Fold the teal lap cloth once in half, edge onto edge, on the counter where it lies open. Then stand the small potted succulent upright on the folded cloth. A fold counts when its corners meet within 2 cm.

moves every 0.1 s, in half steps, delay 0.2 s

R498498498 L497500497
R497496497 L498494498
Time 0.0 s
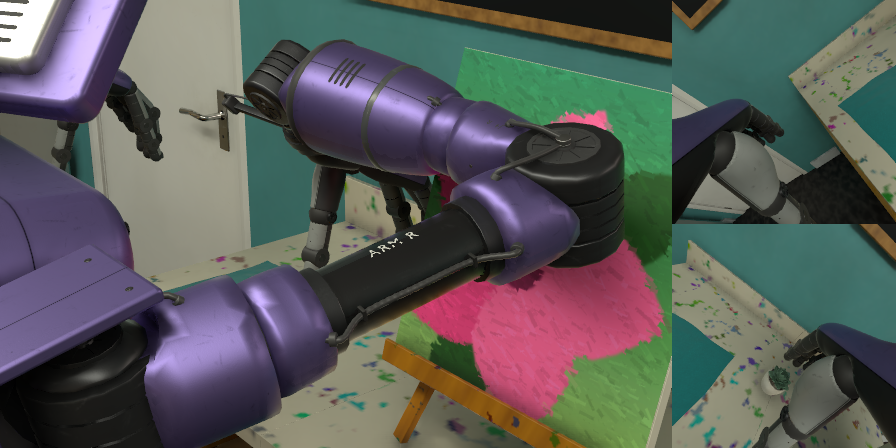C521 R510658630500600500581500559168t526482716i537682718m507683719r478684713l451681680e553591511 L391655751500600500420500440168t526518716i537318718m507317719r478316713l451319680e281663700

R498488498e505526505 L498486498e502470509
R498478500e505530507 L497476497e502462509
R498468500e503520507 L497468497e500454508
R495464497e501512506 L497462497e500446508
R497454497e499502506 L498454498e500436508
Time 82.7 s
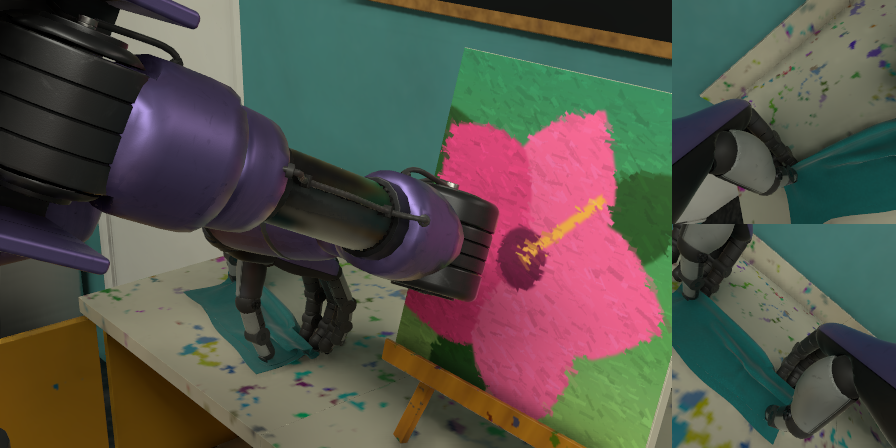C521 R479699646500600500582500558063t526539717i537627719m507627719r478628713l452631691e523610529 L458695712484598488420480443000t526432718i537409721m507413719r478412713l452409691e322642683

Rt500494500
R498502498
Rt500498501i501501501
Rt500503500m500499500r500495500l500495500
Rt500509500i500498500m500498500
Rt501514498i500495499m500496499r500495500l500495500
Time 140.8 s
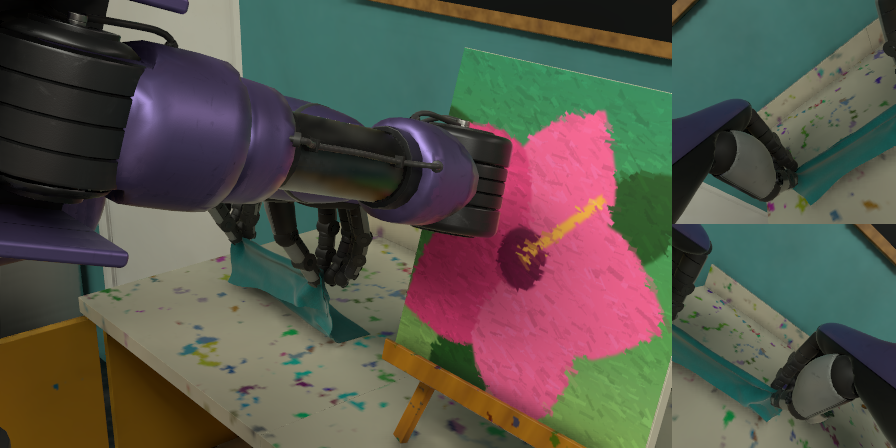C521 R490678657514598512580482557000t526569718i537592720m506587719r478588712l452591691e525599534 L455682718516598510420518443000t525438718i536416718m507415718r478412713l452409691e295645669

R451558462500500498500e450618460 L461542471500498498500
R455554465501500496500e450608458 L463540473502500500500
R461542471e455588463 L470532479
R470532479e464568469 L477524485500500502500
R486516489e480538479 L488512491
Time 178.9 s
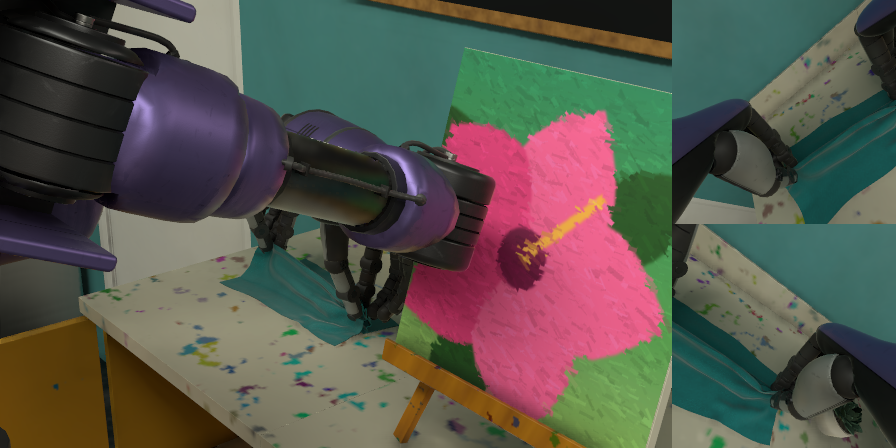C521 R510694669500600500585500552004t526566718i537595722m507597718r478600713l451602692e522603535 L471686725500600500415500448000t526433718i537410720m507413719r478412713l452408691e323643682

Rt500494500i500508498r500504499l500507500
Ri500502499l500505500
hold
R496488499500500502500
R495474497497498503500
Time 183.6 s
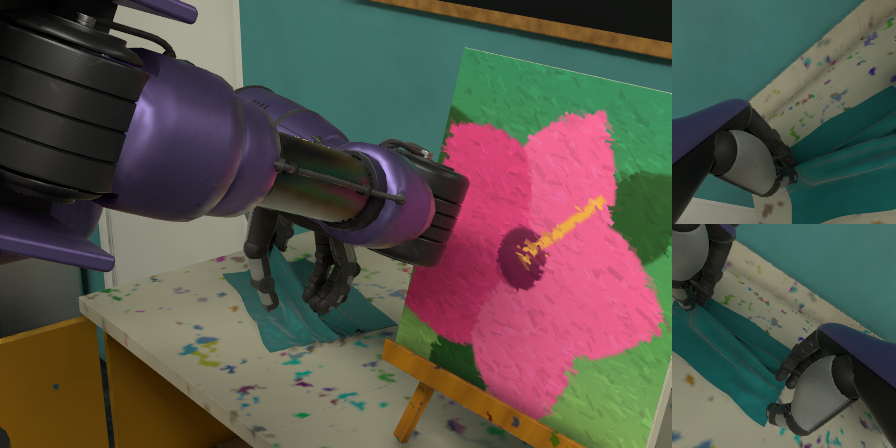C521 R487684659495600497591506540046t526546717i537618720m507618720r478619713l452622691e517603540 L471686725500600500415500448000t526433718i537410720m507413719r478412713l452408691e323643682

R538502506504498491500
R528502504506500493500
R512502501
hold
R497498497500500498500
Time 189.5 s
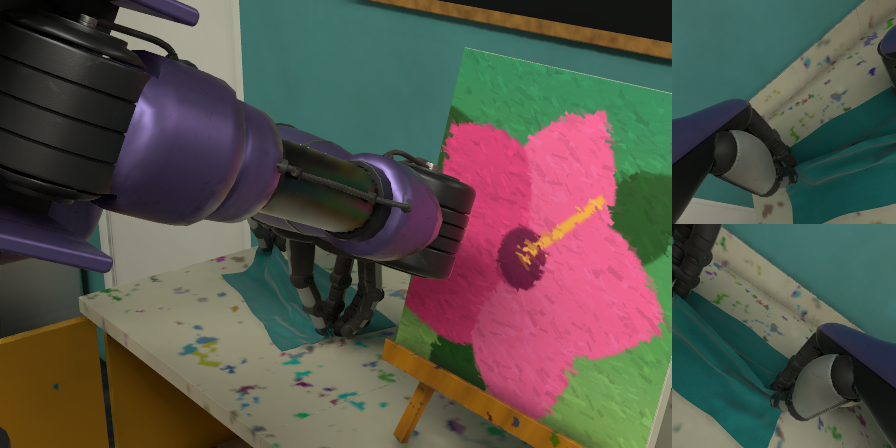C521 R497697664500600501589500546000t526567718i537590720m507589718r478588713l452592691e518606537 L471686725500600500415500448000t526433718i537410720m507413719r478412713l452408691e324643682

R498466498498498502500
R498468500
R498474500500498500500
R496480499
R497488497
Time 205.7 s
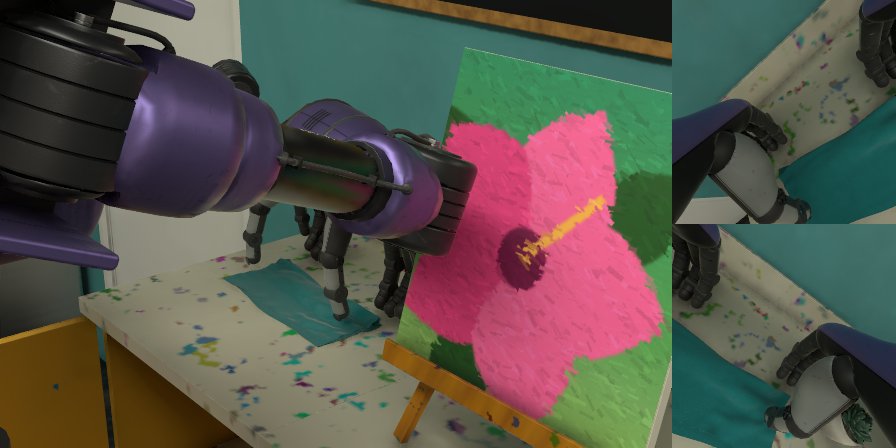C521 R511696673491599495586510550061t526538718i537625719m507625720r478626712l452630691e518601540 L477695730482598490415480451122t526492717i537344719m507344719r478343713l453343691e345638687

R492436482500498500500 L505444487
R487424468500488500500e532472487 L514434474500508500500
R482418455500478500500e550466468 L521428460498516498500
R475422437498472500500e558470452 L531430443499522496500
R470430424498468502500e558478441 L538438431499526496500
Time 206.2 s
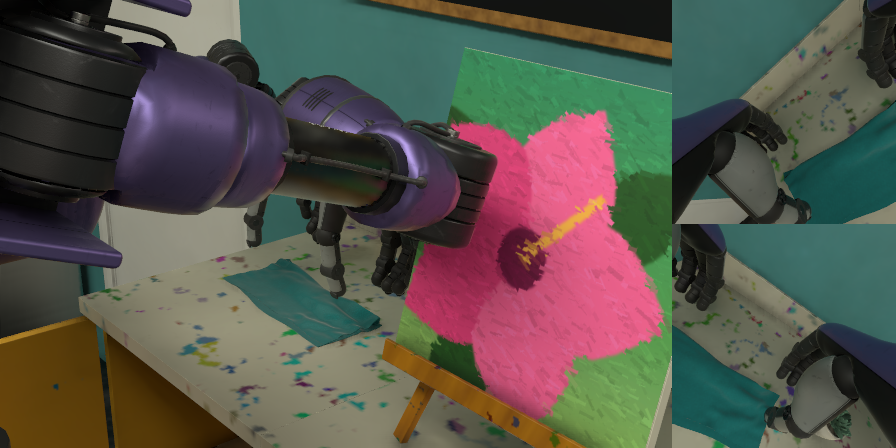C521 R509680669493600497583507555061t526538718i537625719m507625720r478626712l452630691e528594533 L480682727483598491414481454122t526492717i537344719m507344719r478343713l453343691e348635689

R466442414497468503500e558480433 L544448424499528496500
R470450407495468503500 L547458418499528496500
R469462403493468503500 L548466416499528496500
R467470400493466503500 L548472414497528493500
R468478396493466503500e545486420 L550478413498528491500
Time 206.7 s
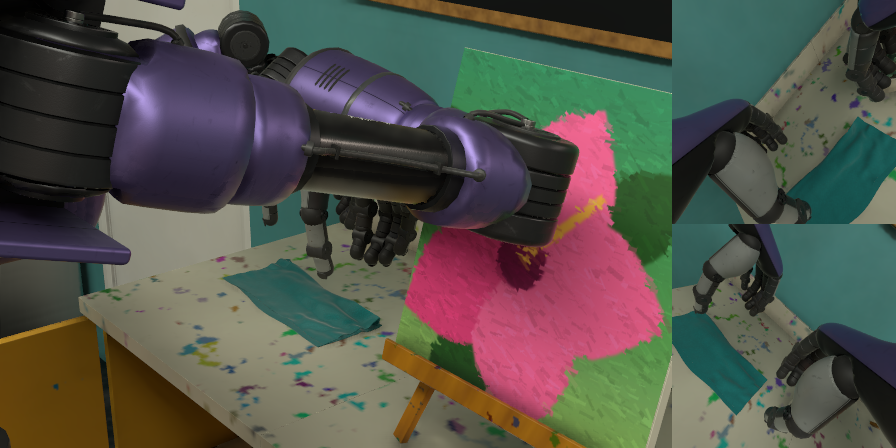C521 R501663647497600500564502577061t526538718i537625719m507625720r478626712l452630691e545589512 L491669708486599495404485476122t526492717i537344719m507344719r478343713l453343691e357634689

R471482393496468501500e544484414 L550484413498528491500
R473488393496468501500e539488408 L550488413497528493500
R473494391495468503500e534490405 L548490413497528493500
R475498394493468503500 L548492413498528491500
R478502397494470501500 L549496411498528491500
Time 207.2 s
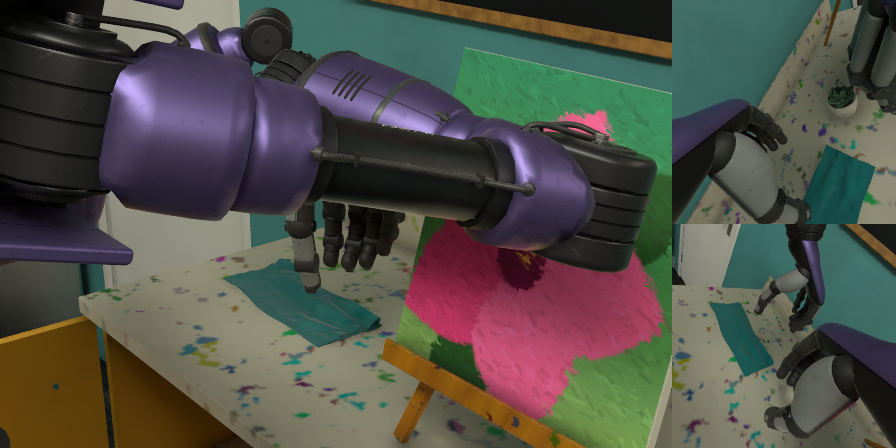C521 R494657619500600502538498593061t526538718i537625719m507625720r478626712l452630691e557587487 L506665685489599499401489503122t526492717i537344719m507344719r478343713l453343691e370634685

R481504410496476501500 L550498413498526491500
R485506423495480503500 L550500413498526491500
R489508440e510488449 L548504413498526489500
R491506457 L548504414498526489500
R493504476 L545506420498526489500
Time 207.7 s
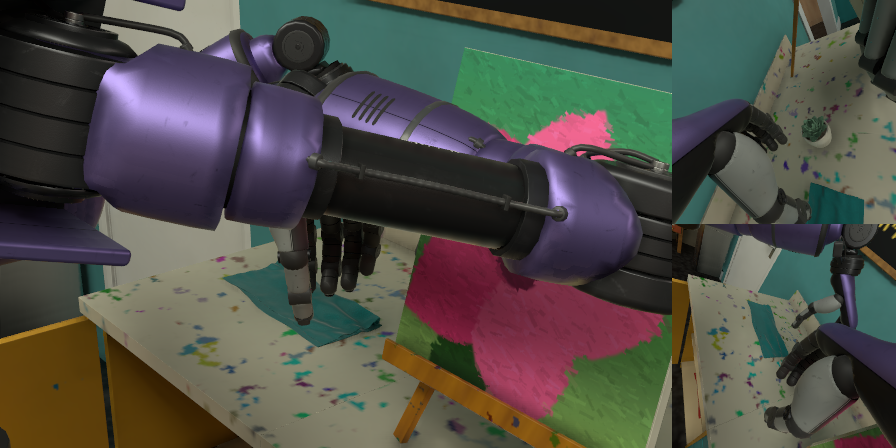C521 R489657596501600503515497599061t526538718i537625719m507625720r478626712l452630691e561586465 L520665662494600500405494530122t526492717i537344719m507344719r478343713l453343691e383635678

R496504491 L541506425498524491500
L537506437497516493500
L530506447497508493500
R497498497 L521502460
L511502472
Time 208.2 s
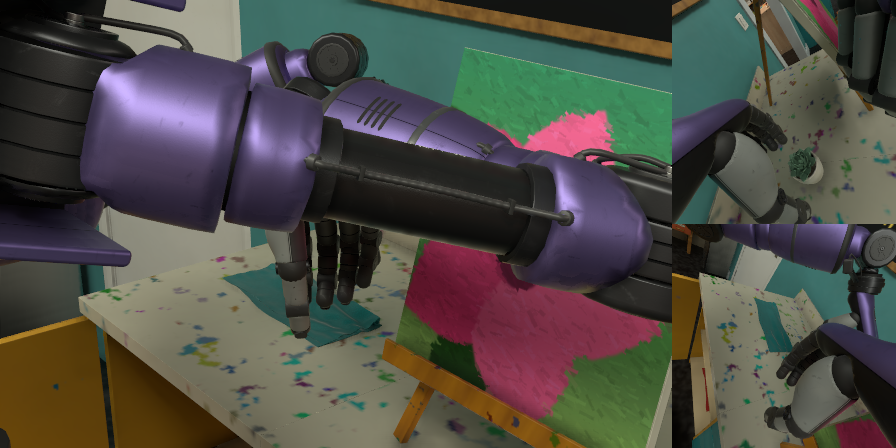C521 R488659591500600501515499599061t526538718i537625719m507625720r478626712l452630691e562585463 L532667643498600501413498549122t526492717i537344719m507344719r478343713l453343691e394634671

L505500485
hold
hold
hold
L498514500
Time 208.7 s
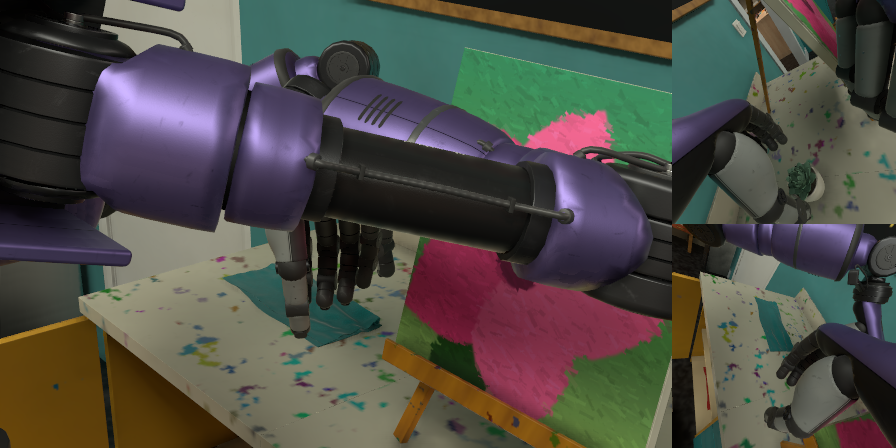C521 R488658591500600500515500599061t526538718i537625719m507625720r478626712l452630691e562585463 L535667638500600500413500550122t526492717i537344719m507344719r478343713l453343691e395635669

L500530500
L500546500
L502552500
L500560498
L498562498
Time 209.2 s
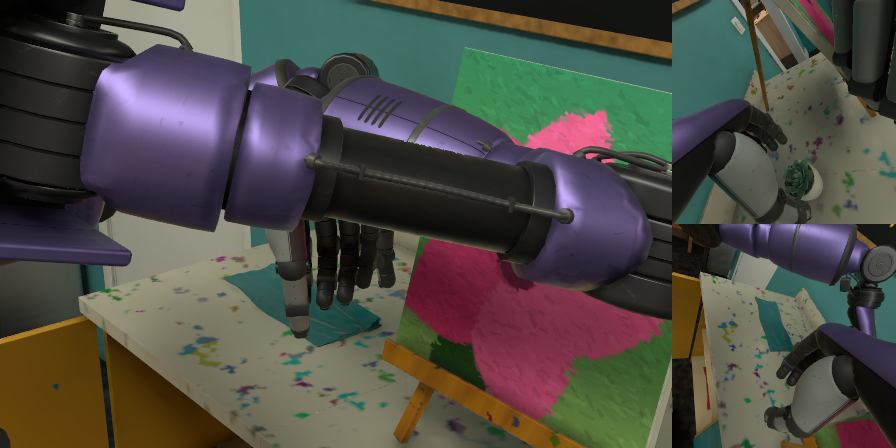C521 R488658591500600500515500599061t526538718i537625719m507625720r478626712l452630691e562585463 L536675638500600500413500550122t526492717i537344719m507344719r478343713l453343691e394638668

L498554500
L496544499
L497532497
L497522497
L498508500
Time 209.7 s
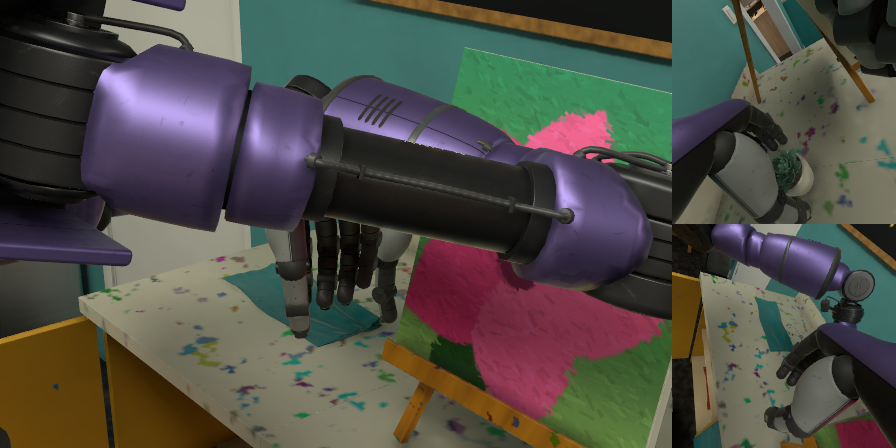C521 R488658591500600500515500599061t526538718i537625719m507625720r478626712l452630691e562585463 L536690638500600499413500550122t526492717i537344719m507344719r478343713l453343691e391642665

L498502500
hold
hold
Lt500493500i500506500m500504500r500504500l499503500
Lm500505500r500505500l499504500
Lt500493500i500507500m500505500r500505500l499502500
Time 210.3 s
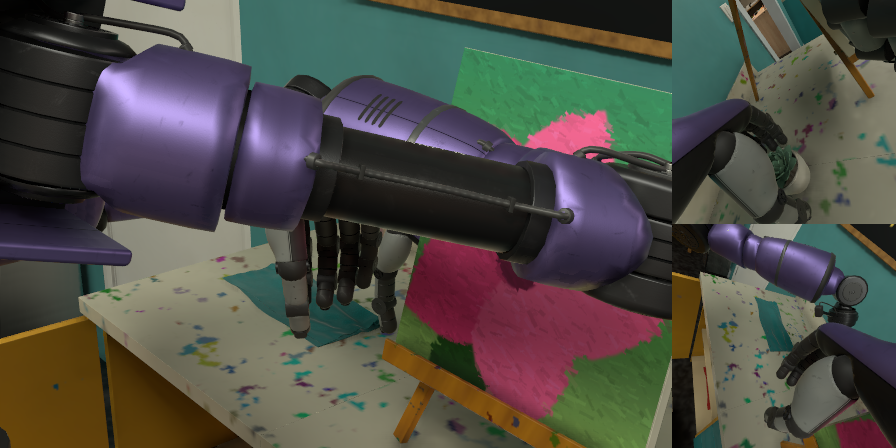C521 R488658591500600500515500599061t526538718i537625719m507625720r478626712l452630691e562585463 L536692638501600500413501549119t526491717i537345719m507345719r478344713l453345691e390643665

Lt500495500i500506500m500505500r500505500l499497498
Lt500495500i500506500m500505500r500505500l499494498
Lt500495500i500506500m500505500r500505500
Lt500495500i500506500m500505500r500505500l498489497
Lt500495501i500505501m500505500r500505500
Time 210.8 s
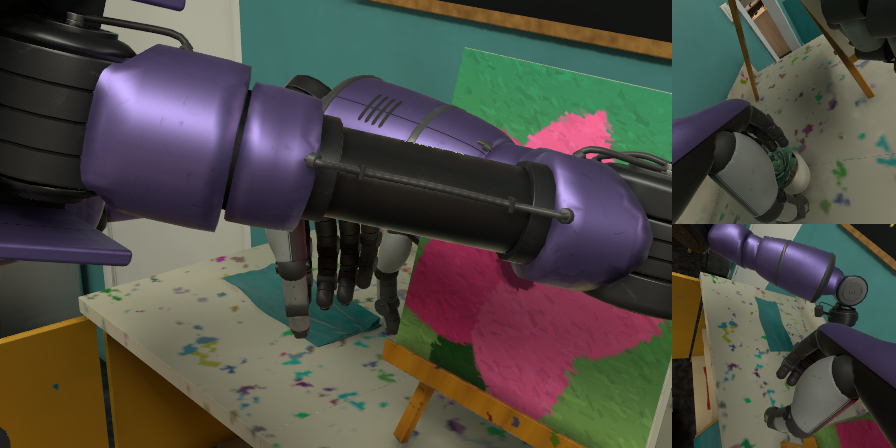C521 R488658591500600500515500599061t526538718i537625719m507625720r478626712l452630691e562585463 L536692638501600500413501549101t526482717i537355719m507352719r478352713l454354694e390643665

Lt500496501i500505501m500505500r500505500
Lt500496500i500505500m500505500r500505500
Lt500497500i500506500m500505500r500505500
Lt500496500i500506500m500505500r500505500
Lt500497500i500505500m500505500r500505500
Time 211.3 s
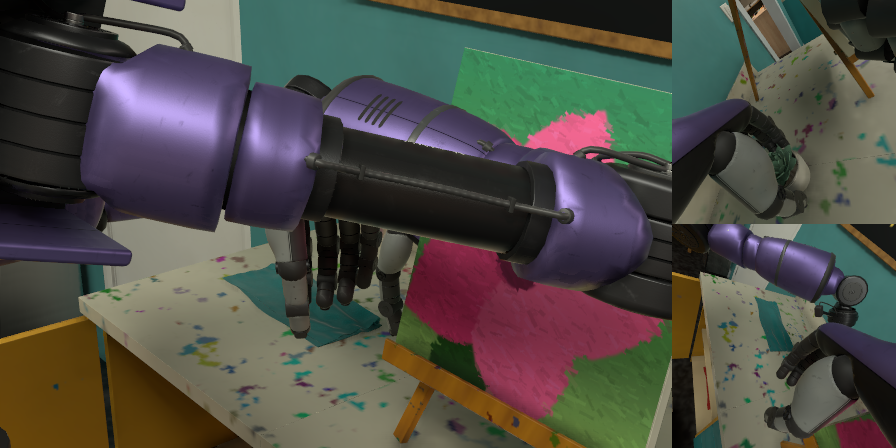C521 R488658591500600500515500599061t526538718i537625719m507625720r478626712l452630691e562585463 L536692638501600500413501549086t527475718i537364720m507360719r478360713l452346692e390643665

Lt500497500i500506500m500505500r500505500
Lt500501500i500501500m500505500r500505500
Lm499505500r500505500
Lt500500499i500503500m499500500r500506500
Lt500490499i500507499m500501499r500506500
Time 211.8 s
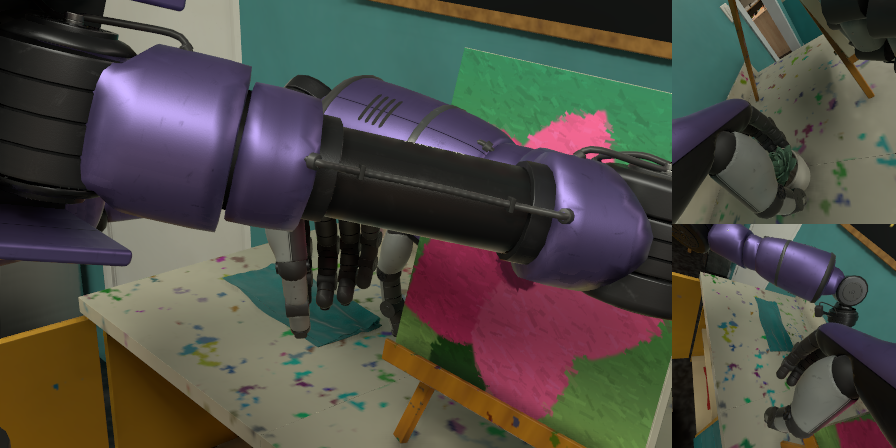C521 R488658591500600500515500599061t526538718i537625719m507625720r478626712l452630691e562585463 L536692638501600500413501549078t527473718i537369720m507368720r478368713l452346692e390643665

Lt501481498i500511498m500503499
Lt501476497i500513498m501506499l500498499
Lm500506499
Lt501477497i499514498m500507499r500502500
L498494498
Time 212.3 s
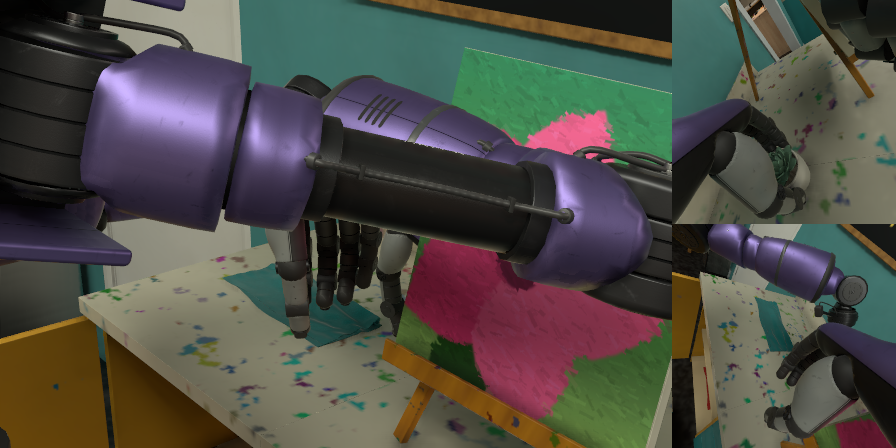C521 R488658591500600500515500599061t526538718i537625719m507625720r478626712l452630691e562585463 L536692638501600500413501549074t527470718i537371720m507368719r478374713l453348692e390643665

L498484498
L498470500i499515497m501507498
L495454503
L490448506
L493462505
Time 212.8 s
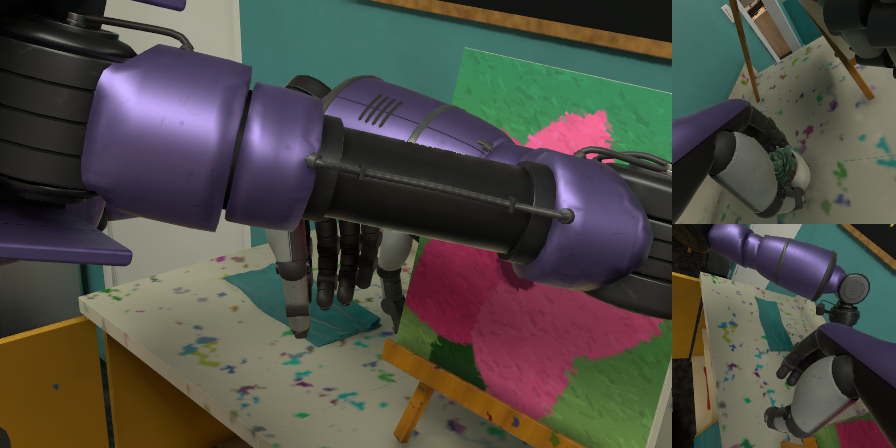C521 R488658591500600500515500599061t526538718i537625719m507625720r478626712l452630691e562585463 L536688639501600500413501549074t527470718i537370720m507368720r479376713l453350693e390641666

hold
R498500500
hold
hold
hold
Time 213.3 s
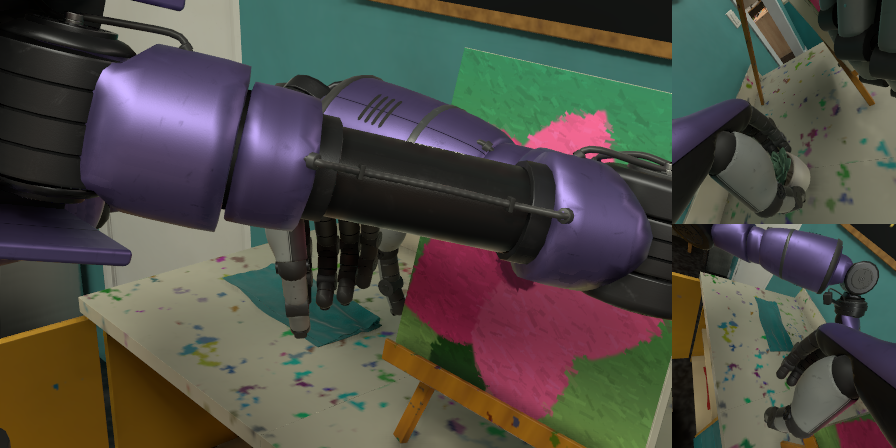C521 R489658591500600500515500599061t526538718i537625719m507625720r478626712l452630691e562585463 L535683639501600500413501549071t527468718i537374719m507368720r479376713l453350693e391640667

L497494497i500511498m500509498
hold
hold
hold
L486488509
L473482521502500498500
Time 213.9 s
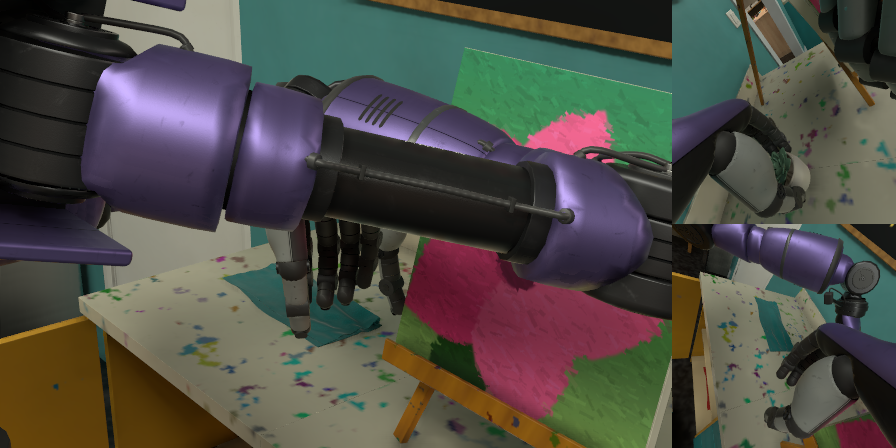C521 R488658591500600500515500599061t526538718i537625719m507625720r478626712l452630691e562585463 L535683639500600500413501549071t527468718i537374719m507368720r479376713l453350693e391640667

L462480532503500497500
L454484541502500498500
L446486549504500499500
L439488554504500499500e462498522
L431490560504500499500
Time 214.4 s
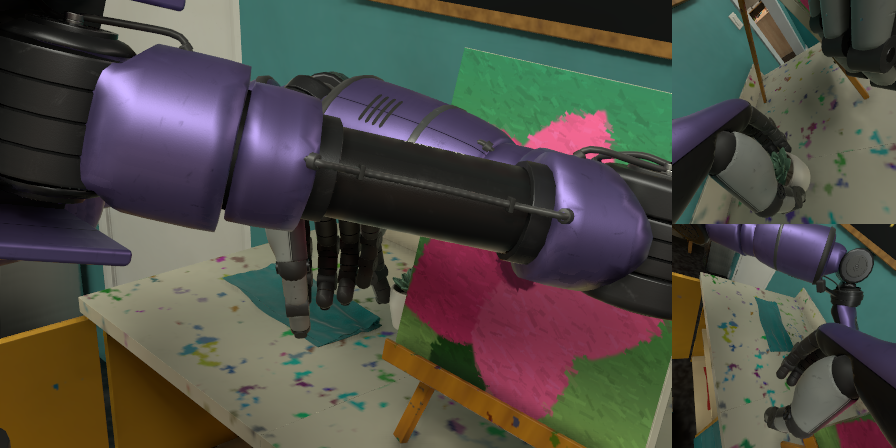C521 R488658591500600500515500599061t526538718i537625719m507625720r478626712l452630691e562585463 L527679647504600502413502549071t527468718i537374719m507368720r479376713l453350693e380641674

L425492567504500499500
L424494571504500501500
L425498569504500501500
L426498572506500501500
L423504569506500501500
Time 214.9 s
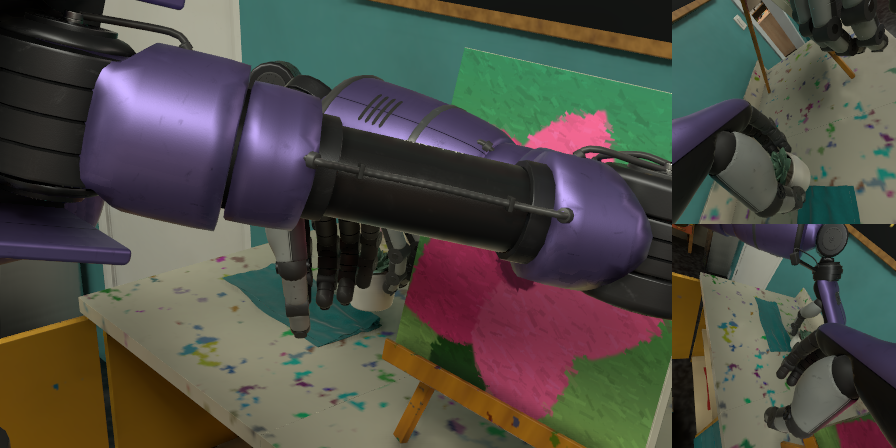C521 R488658591500600500515500599061t526538718i537625719m507625720r478626712l452630691e562585463 L508677665509599507413504549071t527468718i537374719m507368720r479376713l453350693e358641681

L423506571504500501500
L425510569503500503500
L432514565
L443518555
L455524543
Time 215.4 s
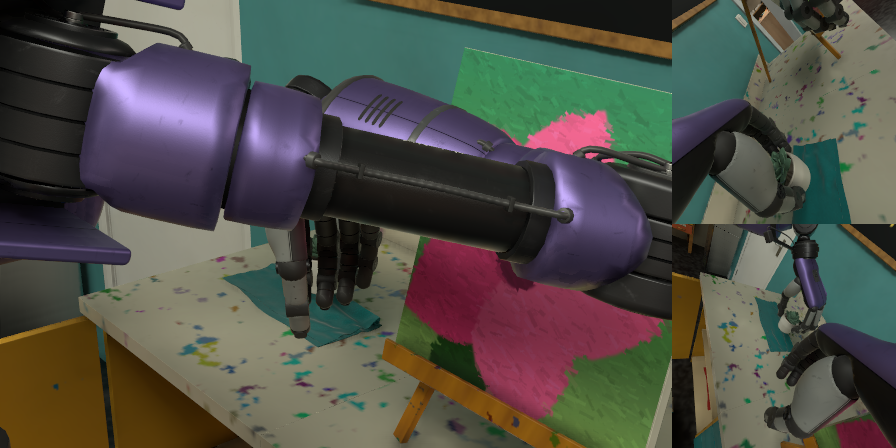C521 R488658591500600500515500599061t526538718i537625719m507625720r478626712l452630691e562585463 L489679683512599511413505550071t527468718i537374719m507368720r479376713l453350693e335638688

L464530533e500504498
L477532519
L488530508
L498520502
L498512498
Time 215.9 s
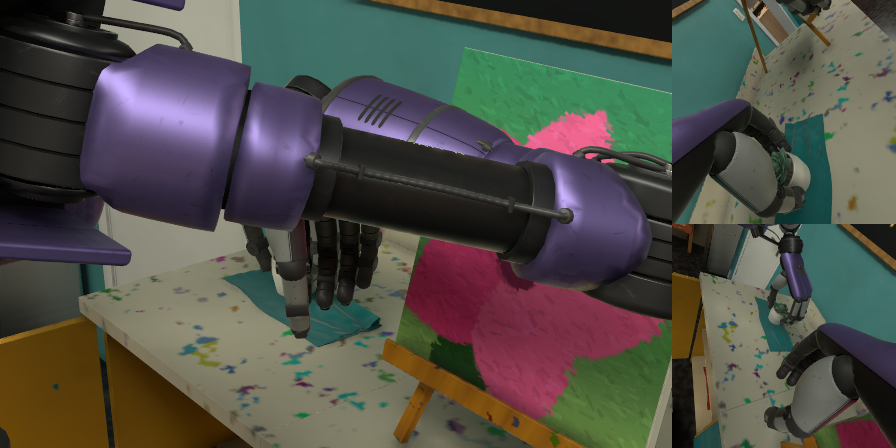C521 R488658591500600500515500599061t526538718i537625719m507625720r478626712l452630691e562585463 L479687692510599510413504550071t527468718i537374719m507368720r479376713l453350693e328638687

hold
hold
hold
hold
Lt500481497i499509499m501508498l499497499
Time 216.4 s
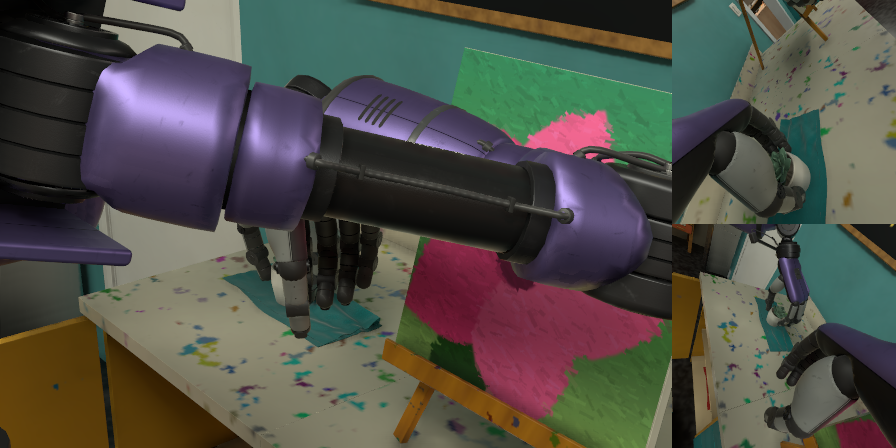C521 R488658591500600500515500599061t526538718i537625719m507625720r478626712l452630691e562585463 L479690692509599511413502549071t527468718i537374719m507368720r479376713l453350693e328638687

L498500500t500492499i500504499m500504499l499498499
Lt500501500i500499500m500499500l500499500
Lt500502500i500498500m500498500r500498500l500496499
Lt500503500i500497500m500497500r500496500l500494498
Lt500503500i500496500m500496500r500495500l500494498
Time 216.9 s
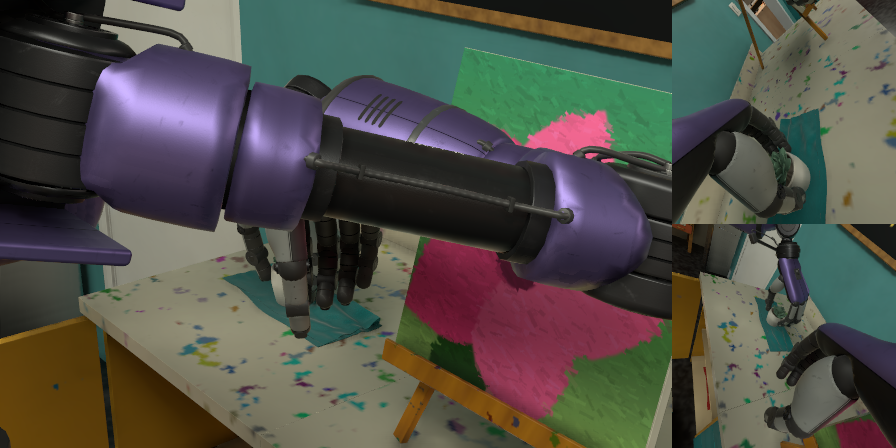C521 R488658591500600500515500599061t526538718i537625719m507625720r478626712l452630691e562585463 L479690693509599511413502549075t527470718i537372719m507367720r479376713l453351693e328638687

Lt500508500i500488500m500491500r500491500l500494498
Lt500515500i500481500m500485500r500479500l499484495
Lt500515500i500481500m500486500r500483501l498478492
Lr500489501
Lr499492500l498492497
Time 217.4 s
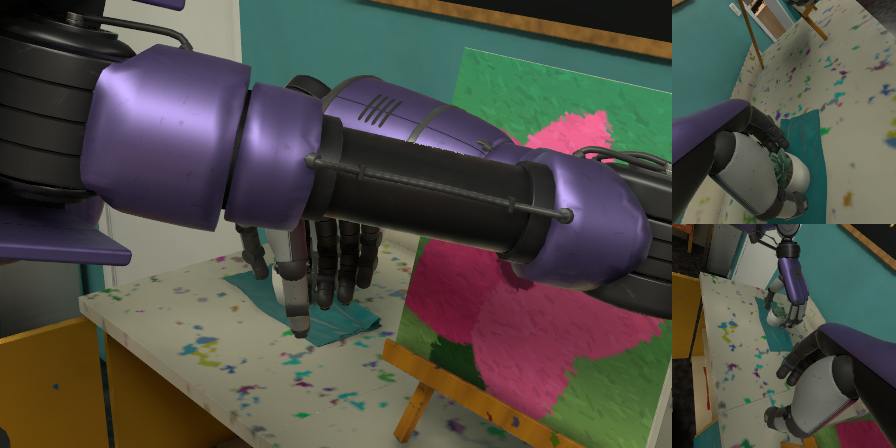C521 R488658591500600500515500599061t526538718i537625719m507625720r478626712l452630691e562585463 L479690693509599511413502549107t526485718i537352719m507351720r479355713l453337689e328638687

L496496499l499500500
L496486499l500503501
L498472500l500504502
L498454498l500504502
L498440498l500505502
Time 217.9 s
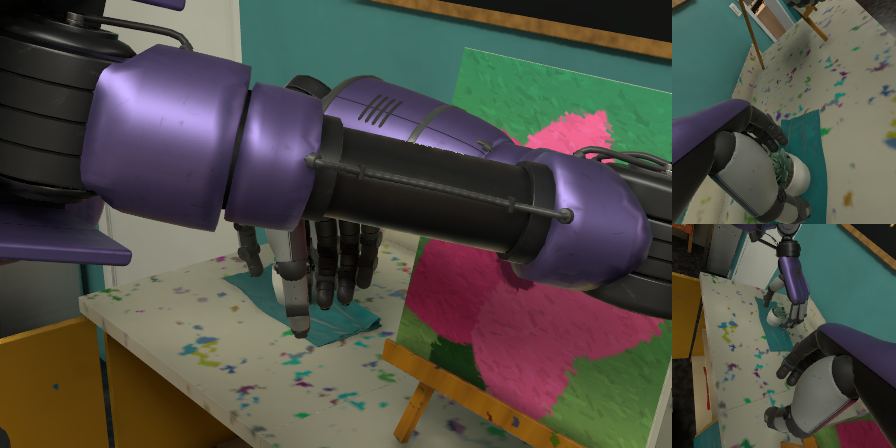C521 R488658591500600500515500599061t526538718i537625719m507625720r478626712l452630691e562585463 L479688693509599511413502549115t526489718i537348719m507348720r478347713l452332686e328638688

L498424500l500506502
L496414499l500505502
L492404506l500505502
L482406516496498501500
L465416535493494505500
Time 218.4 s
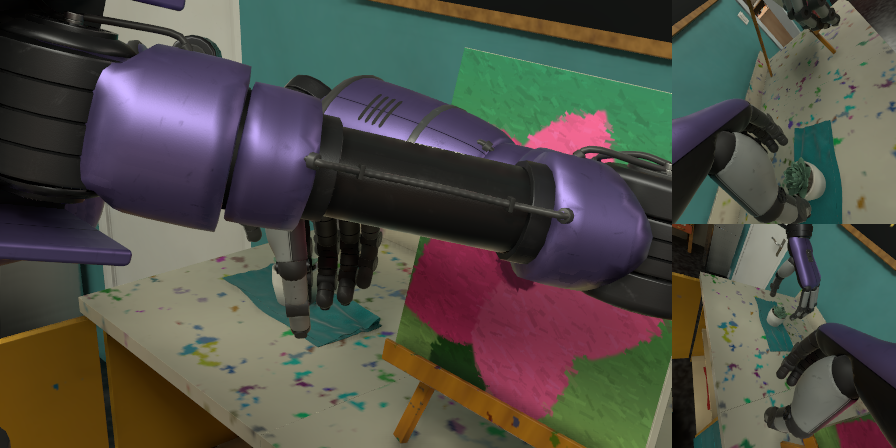C521 R488658591500600500515500599061t526538718i537625719m507625720r478626712l452630691e562585463 L478667693510599512413502549115t527489718i537348719m507348720r478347713l451340690e330631693

L450432550490490508500
L440450564488488508500
L436464567488488508500
L439478562490490510500
L447486552492492508500e508486510
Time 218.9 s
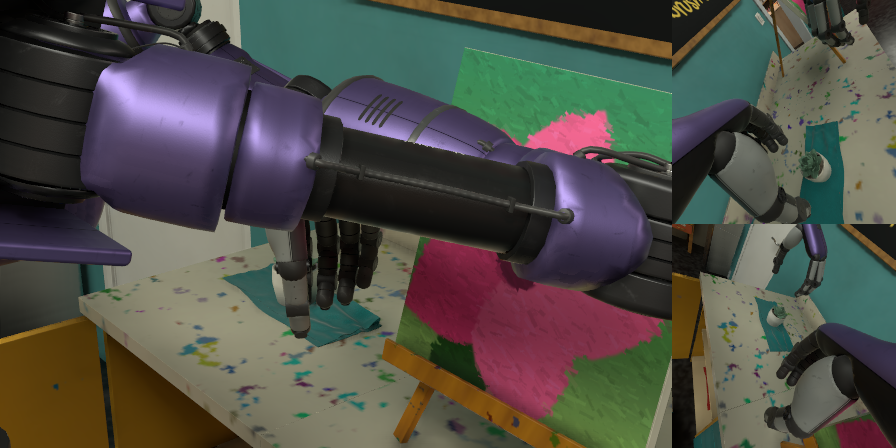C521 R488658591500600500515500599061t526538718i537625719m507625720r478626712l452630691e562585463 L466650706506600505409503542115t527489718i537348719m507348720r478347713l452343691e322621700

L460492540494492507500
L469494530496494507500
L480498516
hold
hold
